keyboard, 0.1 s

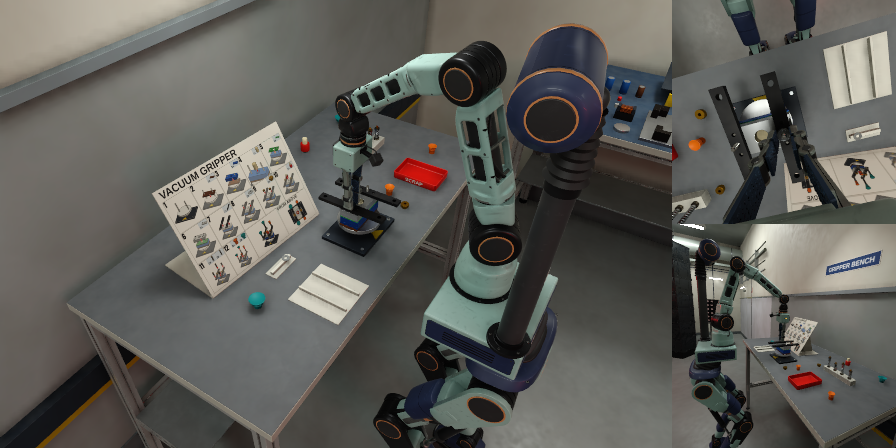R 42 866 1101, 0 100 0, -54 0 -84, 21. Base. Camera 1857, 0 65 76, 100 0 0

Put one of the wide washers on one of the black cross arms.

> x20
